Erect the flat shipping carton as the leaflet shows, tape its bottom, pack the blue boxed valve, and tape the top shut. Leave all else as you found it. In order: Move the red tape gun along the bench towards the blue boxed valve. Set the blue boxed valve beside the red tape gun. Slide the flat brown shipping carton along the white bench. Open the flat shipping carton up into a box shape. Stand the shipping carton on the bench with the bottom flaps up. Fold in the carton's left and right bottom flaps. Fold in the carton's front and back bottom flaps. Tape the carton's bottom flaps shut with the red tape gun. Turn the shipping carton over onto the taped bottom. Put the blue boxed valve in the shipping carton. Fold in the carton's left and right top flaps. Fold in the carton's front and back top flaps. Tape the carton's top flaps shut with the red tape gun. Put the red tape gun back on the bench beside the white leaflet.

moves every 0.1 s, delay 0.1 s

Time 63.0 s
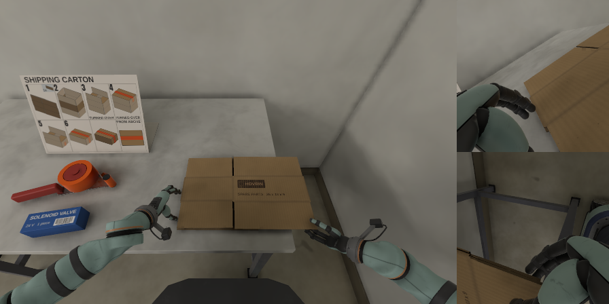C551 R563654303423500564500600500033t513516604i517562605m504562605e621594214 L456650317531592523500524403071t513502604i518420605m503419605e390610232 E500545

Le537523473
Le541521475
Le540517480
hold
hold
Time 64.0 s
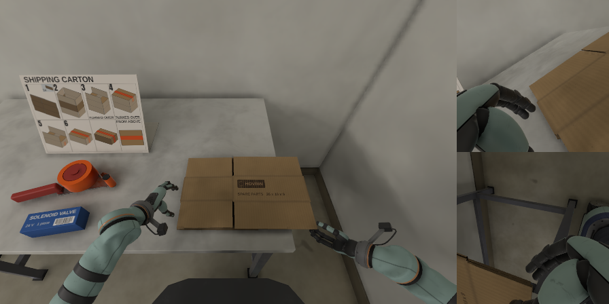C551 R569652299423500564500600500039t513514604i517565605m504565605e622590210 L454645319531592523500524403071t513502604i518420605m503419605e409621220 E500545

R520465491t500493500i500506500m500506500 L497498509498502492500
R516460496500501501500t500498500i500501500m500502500 L498499510497503491500
R508472503499506506500t500494500i500506500m500506500 L498500511497504490500
R501488509498512512500t500499500i500501500m500501500 L497500512496504489500
R499495513496518517500t500496500i500504500m500504500 L497500513495504488500
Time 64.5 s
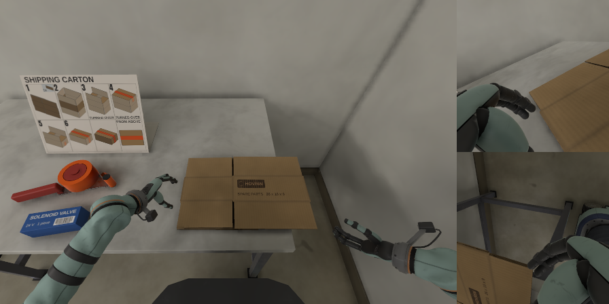C551 R578637295425500566499600499050t513508604i517570605m504571605e626577203 L453643324545588517499520402071t513502604i518420605m503419605e401618228 E500545

R500495514495520520500t500499500i500501500m500501500 L497500513496504488500e488491518
R500495514495520521500t500497500i500503500m500503500 L497499511496503490500
R500496514494520521500 L498499509496503491500
R500496513493520521500i500502500m500502500 L498499509496503492500
R500496512493519521500 L498499509497502493500
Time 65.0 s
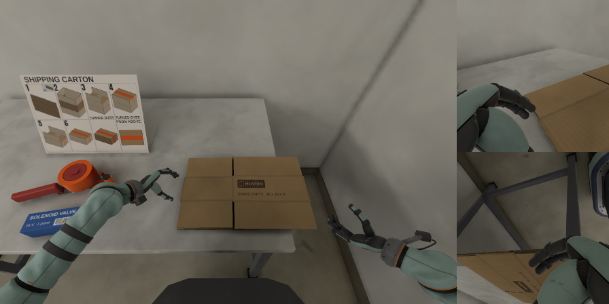C551 R580634304459485590460591497059t513504604i517575605m504575605e620587200 L452644331564576505495512401071t513502604i518420605m503419605e394613238 E500545

R501497512493519521500t500499500i500501500m500501500 L498499505498501496500
R501498512493518522500t500498500i500501500m500501500
R501498512493517522500i500501500m500501500
R501498511493517522500i500501500m500501500
R500498511492517523500i500501500m500501500 L500499499
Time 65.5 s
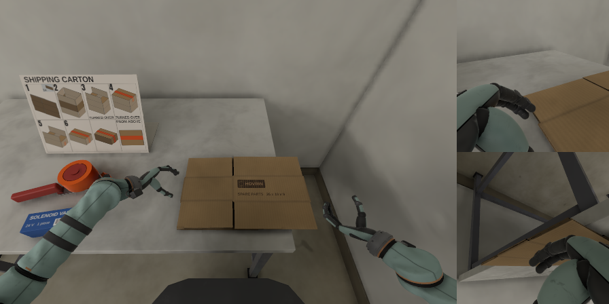C551 R581633312499490599426567507062t513502604i518576605m504576605e619592203 L452644334569572502493509401071t513502604i518420605m503419605e393611242 E500545

R500498511492517523500t500499500i500501500m500502500
R500498510492516523500i500501500m500501500
R500499509492515523500i500501500m500501500
R500500509492515523500i500501500m500501500
R500500510491515523500t500499500i500501500
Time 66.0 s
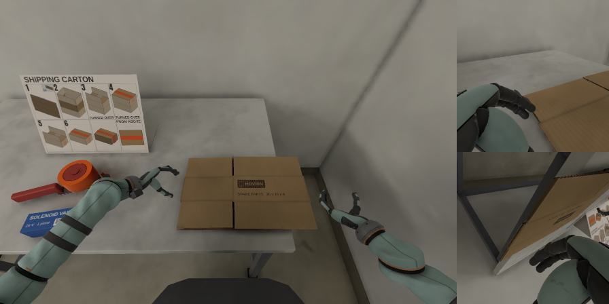C551 R583634318531512594409531526064t513501604i518578605m504578605e619594209 L452644334569572502493509401071t513502604i518420605m503419605e393611242 E500545

R499500509491515523500i500501500
R499500509491515524500t500498500i500501500m500501500
R498500509491515524500i500501500
R498500508491515523500i500501500m500501500
R498500508491515523500i500501500m500501500
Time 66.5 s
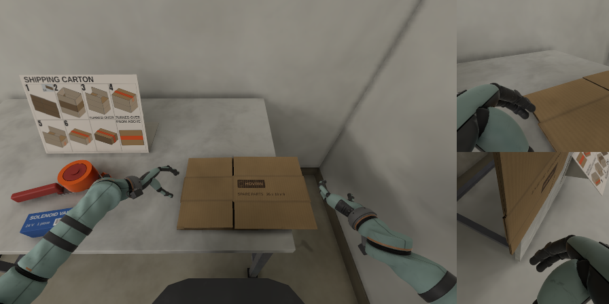C551 R583636323544546578414496551067t513499604i518579605m504579605e617598215 L452644334569572502493509401071t513502604i518420605m503419605e393611242 E500545

R497501508490514523500t500499500i500501500m500501500e498505514
R497501508490514523500i500501500m500501500
R497501508490514523500i500501500m500501500
R496501507489514523500
R495501507488515523500
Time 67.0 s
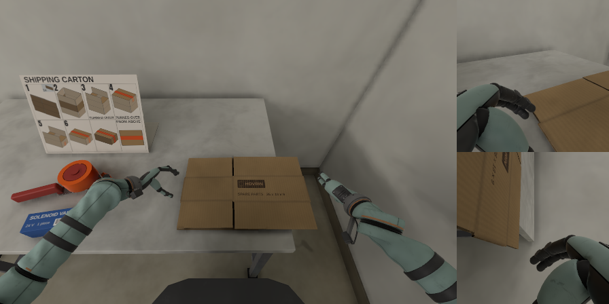C551 R581639327534577554439474575070t513498604i518580605m504580605e615603222 L452644334569572502493509401071t513502604i518420605m503419605e393611241 E500545

R494501507488515523500
R494501507488514522500
R494501507487514521500
R494500506486514521500
R493500506485514521500
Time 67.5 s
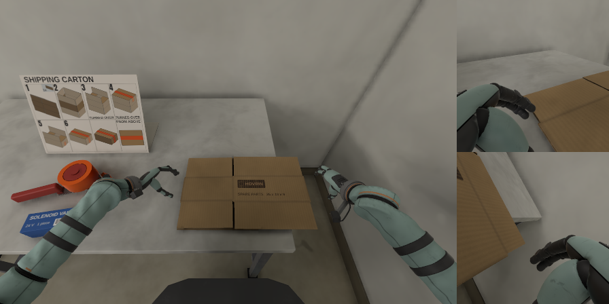C551 R577641331507596527476476594070t513498604i518581605m504581605e611607231 L452644334569572502493509401071t513502604i518420605m503419605e393611241 E500545

R492500506485514520500
R493500505487513517500
R494499504489510514500
R496498502493506508500
hold
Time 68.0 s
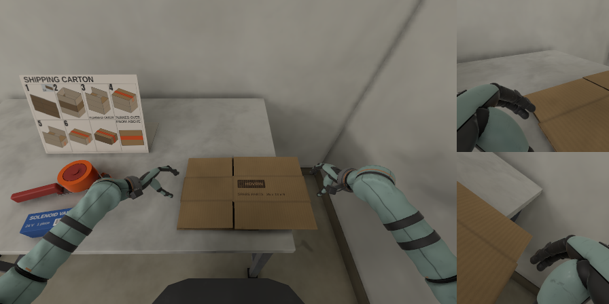C551 R572642333476597503505499600070t513498604i518581605m504581605e608609240 L452644333569572502493509401071t513502604i518420605m503419605e393611241 E500545

hold
hold
R500509500 L504509499500500502500
R500518501 L507518500500500505500
R500518500 L506519500500500505500
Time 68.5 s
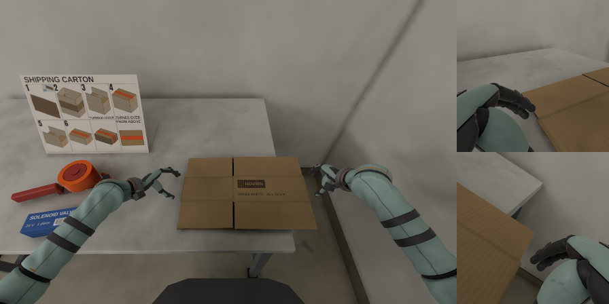C551 R572645334474597501507501600070t513498604i518581605m504581605e607609241 L453647333568574501493508401071t513502604i518420605m503419605e394612242 E500545

R500514500 L505515499500500503500
R500507499 L503508499
R500501499 L501502499500500501500
Lt498499500
R500499500500499500500 Lt497500500
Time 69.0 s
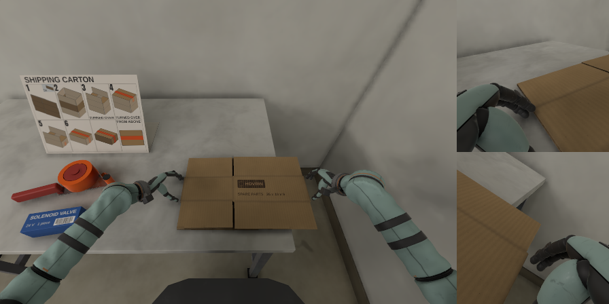C551 R572650334474597501507501600070t513498604i518581605m504581605e605611240 L455652334565576502493508401071t515502604i518420605m504419605e397614243 E500545

hold
Lt496499500
Lm499501500
R498500499 L502500498
R497502499 L504499498t495499500m498501500
R492501499
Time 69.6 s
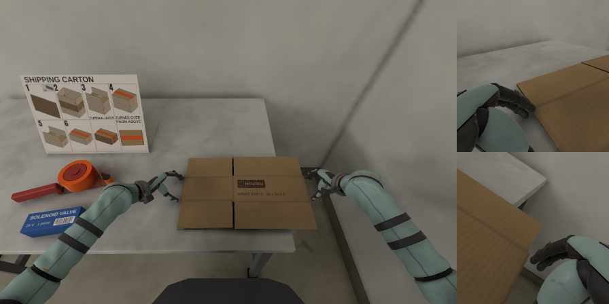C551 R571651334474597501506501600070t513498604i518581605m504581605e605611240 L455652334564577501493508401071t514502604i518420605m504419605e397614242 E500545

R488499499 L502500499501500499500
R491496499 L500501499501500493500
R496494499 L499502499500500486500
R497493500 L499502499500500484500t498498500m501500500
R496493500t502499501 L499502499501500484500
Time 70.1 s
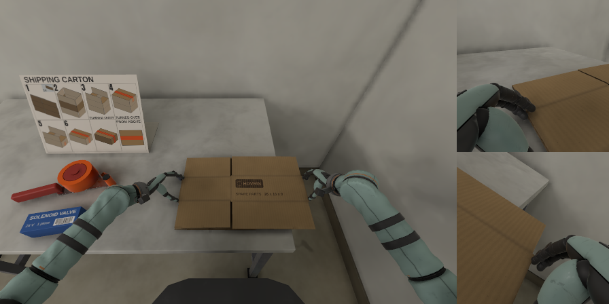C551 R568650334474597501506501600070t511498604i516581605m504581605e603612241 L455652334574567501494508401071t512503604i518420605m502420605e396613242 E500545

R496493499t503499501i502500500 L500502499501499485500m502500501
R495493499 L501502499501499486500t498498501
R493493499t504500500 L502502499501500488500
R492492499t505499500 L503501499501500491500m502499501
R493486499t507499500 L503500499501500495500
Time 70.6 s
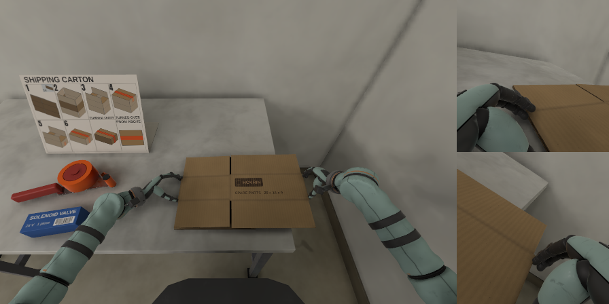C551 R567647334475597501507501600070t509499605i515581605m504581605e603612241 L454652334588547502497510401071t512503605i518420605m502420605e402617241 E500545

R494479499500500500500i504499501 L504500498t498497500m503499501
R494475499t509499500i506499501
R492472499500499499500t509499500i505499501 Lt500498500i500502500m502501500
R488470499500499498500t509499500i505499500 Lt500494501i500505501m501503500
R485470500500500498500t508499500i505499500 Lt500493501i500506501
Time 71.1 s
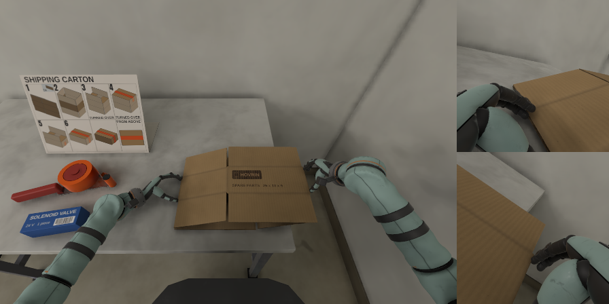C551 R564635334477597501507500600070t511498604i517581606m504581605e605610245 L454652334590544502497510401070t513502605i518421605m503419606e403618240 E500545

R481470499500500498500t508499500 Lt500494501i500503501
R477470499500499498500 Lt500496501i500499500m500502500
R474472499500499498500 Lt500497501m500501500
R471475499500500498500i502499500
R468478499500500499500i501499500
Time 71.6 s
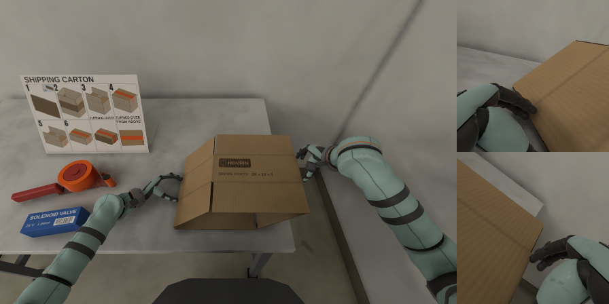C551 R554619334482598501507500600071t514497604i520581605m504581605e604607256 L454652334590544501497510401067t512501605i518423606m503421605e404618240 E500545

R466480499500499499500t505501501e479501526 Lt500495500i500501500m501501500
R466484498500499500500i500499501 Lt500493500i500502500m501502500
R465487498
R464491499499500503500t503500500i499499501 L503499500501500499500t500495500m500501500
R464495499499500505500t501500500 Lt500499500i501502500m500499500
